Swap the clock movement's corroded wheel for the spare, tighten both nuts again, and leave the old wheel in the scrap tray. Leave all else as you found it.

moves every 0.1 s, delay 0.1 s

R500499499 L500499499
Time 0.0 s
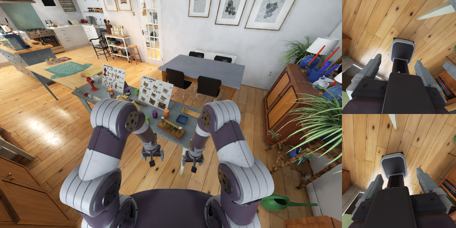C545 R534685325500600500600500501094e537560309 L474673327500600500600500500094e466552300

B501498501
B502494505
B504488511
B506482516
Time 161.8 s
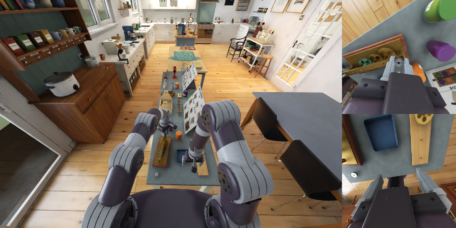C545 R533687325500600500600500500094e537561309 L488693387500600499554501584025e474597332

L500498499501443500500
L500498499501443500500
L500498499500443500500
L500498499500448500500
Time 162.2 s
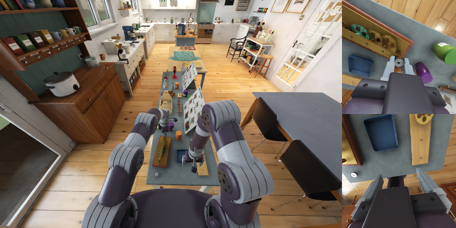C545 R533687325500600500600500500094e537561309 L488693387500600500474500596025e473597332

L500499499500458500500
L500498499500472500500
L500498499501487500500
L500497499
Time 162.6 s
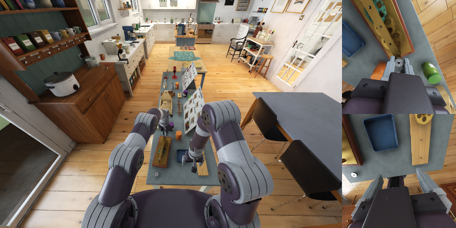C545 R533687325500600500600500500094e537561309 L488693387500600500428500570025e473597332

L500497499500499500500
hold
hold
hold
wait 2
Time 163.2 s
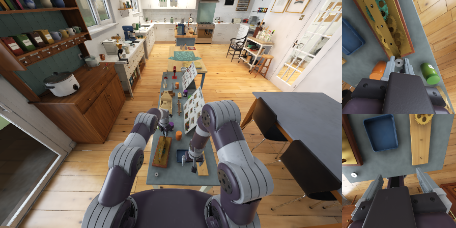C545 R533687325500600500600500500094e537561309 L488693387500600500427500569025e473596332

hold
L500497499500501500515
L500497499500500500510
hold
L500500498500500500500
L500500498500508500500
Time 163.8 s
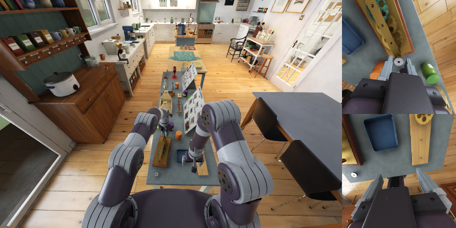C545 R533687325500600500600500500094e537561309 L488693387500600500427500569035e473596332

L500500499500521500500
L499499499500535500500
L499499499500547500500
L500499498500554500500
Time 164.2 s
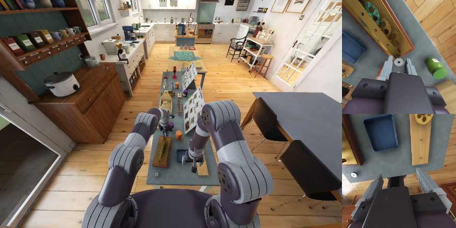C545 R533687325500600500600500500094e537561309 L488693387500600500449500586035e474596332

L500499498500556500500
L500499499500557499500
L499499499500557499500
L499499499500557500500
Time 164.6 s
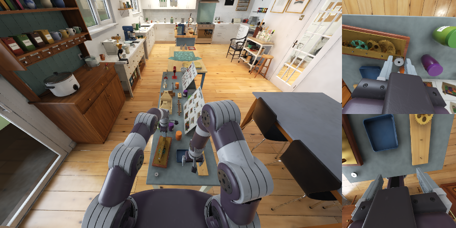C545 R533687325500600500600500500094e537561309 L489693387500600500528500596035e473596332

L500499499500557500500
L500499499500558500500
L500499499500557500500
L499499499500557500500
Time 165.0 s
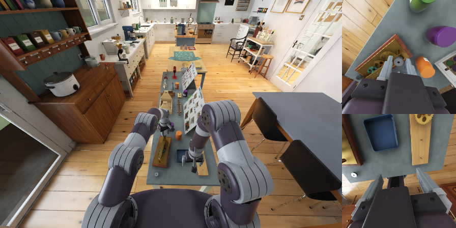C545 R533687325500600500600500500094e537561309 L488693387500600500590500544035e473596332

L500500498500557500500
L500500499500557500500
L500499499500557500500
L499499499500557500500
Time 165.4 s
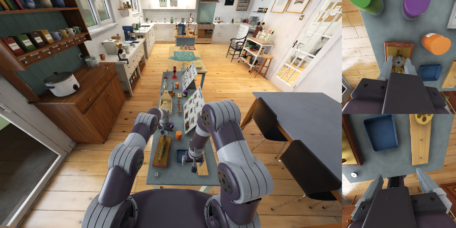C545 R533687325500600500600500500094e537561309 L488693387500600500593500462035e474597332

L499499499501556500500
L500499499501557500500
L500499499500557500500
L500499499500557500500
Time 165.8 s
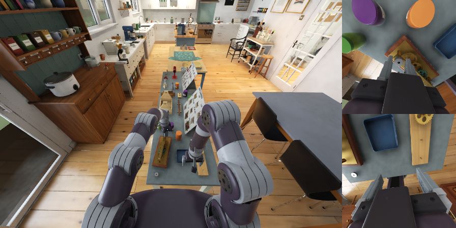C545 R533687325500600500600500500094e537561309 L488693387500600500534500406035e473596332

L500499499500557500500
L500499499500552500500
L500499499501542500500
L499499499501528500500
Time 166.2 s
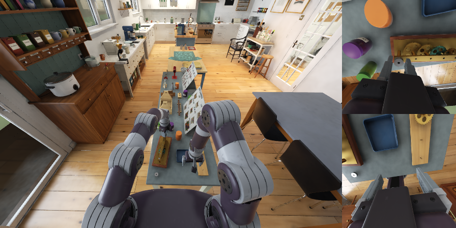C545 R533687325500600500600500500094e537561309 L488693387500600500455500411035e474597332

L499499499500513500500
hold
L500499499
L500499499500500500486
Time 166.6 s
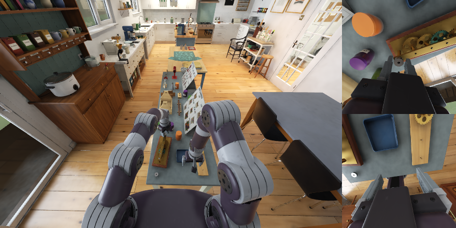C545 R533687325500600500600500500094e537561309 L488693388500600500434500425035e473597332

hold
hold
hold
L500499499501492500496
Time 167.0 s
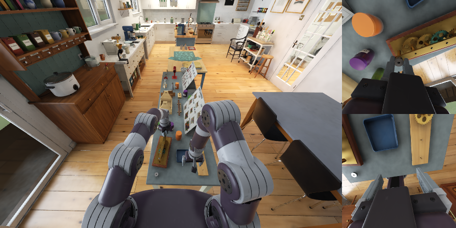C545 R533687325500600500600500500094e537561309 L488693387500600500434500425025e473597332

L500499499501479500500
L500499499500465500500
L500499499500453500500
L500498499500446500500
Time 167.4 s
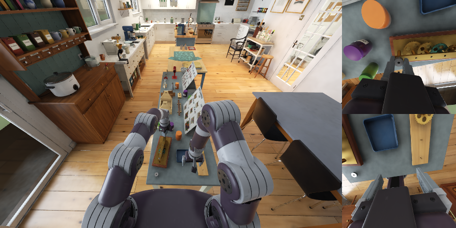C545 R533687325500600500600500500094e537561309 L488693387500600500466500406025e474597332

L500498499500444500500
L500498499500443500500
L500498499500443500500
L500498499500443500500
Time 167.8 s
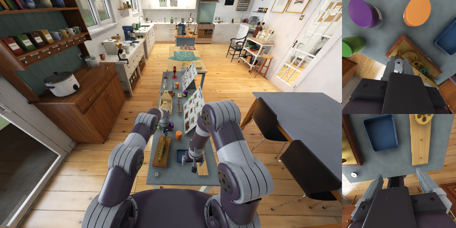C545 R533687325500600500600500500094e537561309 L488693387499600500546500411025e474597332

L500499499500443500500
L500499499500443500500
L500499498500443500500
L500499498500444500500
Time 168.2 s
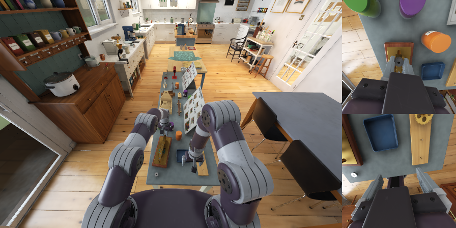C545 R533687325500600500600500500094e537561309 L488693387499600499597500475025e474597332

L499499498500443500500
L500499499501443500500
L500499499501443500500
L500498499500443500500
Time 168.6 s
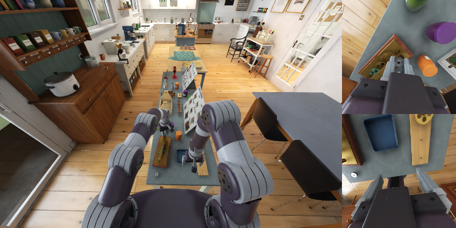C545 R533687325500600500600500500094e537561309 L488693387500600500584501555025e474597332

L500498499500443499500
L500499499500443500500
L500499499500443500500
L500499499501443500500
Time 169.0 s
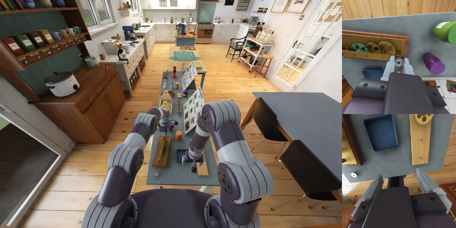C545 R533687325500600500600500500094e537561309 L488693387500600499515501599025e473597332

Re500500500 L500499499501443500500e500496502
L500498499500449500500
L500499499500458500500
L500499499500472500500
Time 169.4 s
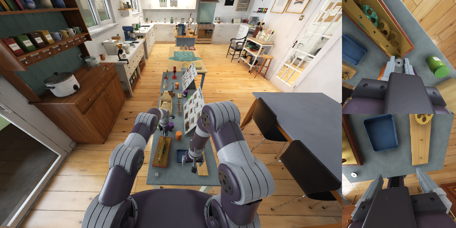C545 R533688325500600500600500500094e537562309 L488694387500600500441501581025e473596332

L500498499500487500500
L500497499
hold
hold
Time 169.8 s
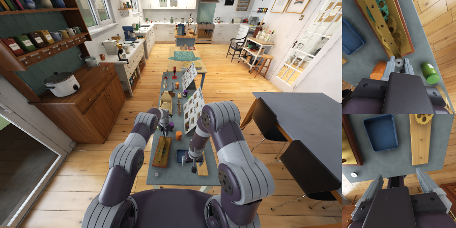C545 R533687325500600500600500500094e537562309 L488693387500600500427500569025e474596332

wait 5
L500498499
L500496499
L500494499
L500494498
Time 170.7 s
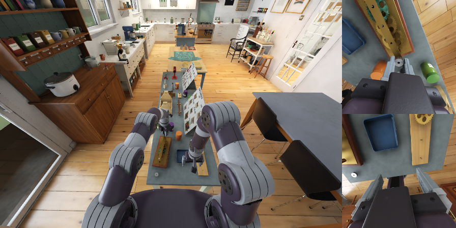C545 R533687325500600500600500500094e537562309 L489693387500600500428500569025e473596332

L499494498
L499494499
L500494499
hold
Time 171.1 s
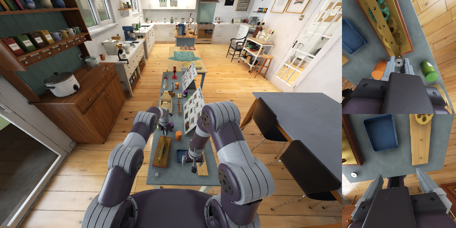C545 R533687325500600500600500500094e537562309 L488690387500600500428501569025e473594332

hold
hold
L501499499500502500500
L503499497500505500500
L506498495500508500500
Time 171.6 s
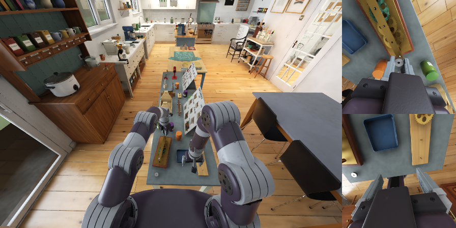C545 R533687325500600500600500500094e537562309 L489690387500600500429501570025e473594332

L509498494501512500500
L511498493500515500500
L512499492500517500500
L513499491500517500500
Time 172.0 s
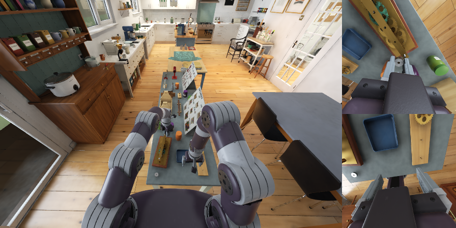C545 R533687325500600500600500500094e537562309 L493690385500600500443500582025e476593331

L514499490500517500500
L515500490500517500500
L516503489500518499500
L517507488500518499500
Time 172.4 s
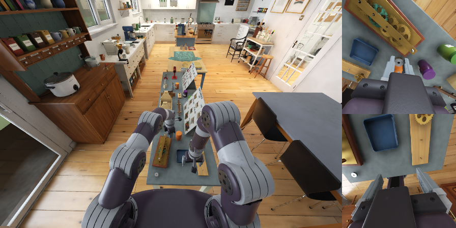C545 R533687325500600500600500500094e537562309 L499690381500600500466500594025e479591329

L517510488500517500500
L515513490500517500500
L512516491500516500500
L508519493500515500500
